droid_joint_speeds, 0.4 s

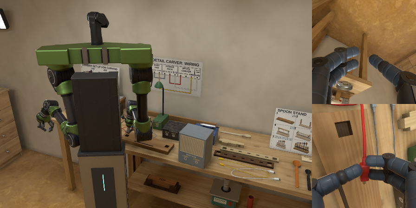R joints -12 -10 112 15 -105 46, 442 -147 950, 46 -12 -88, 72 -52 45, 5, tips 0 -11 127, 12 10 130, -12 12 130. L joints 40 -20 132 -24 -76 -120, 326 450 1037, 31 3 -95, -9 100 0, 15, tips 0 17 145, 12 -16 146, -12 -16 146. Torso joints 779. Base. Camera -1449 -237 2030, 91 -4 -42, -5 -100 0

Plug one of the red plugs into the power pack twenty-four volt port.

[0.27, -0.22, 0.16, -0.35, 0.06, -0.94, 1.00, 0.000, 0.000, 0.000, 0.000, 0.000, 0.000, 0.000, 0.000, 0.000, 0.00, 0.00, 0.00, 0.00, 0.00, 0.00, 0.87, 0.000, 0.000, 0.000, 0.000, 0.000, 0.000, 0.000, 0.000, 0.000, 0.000, 0.000, 0.000, 0.000]
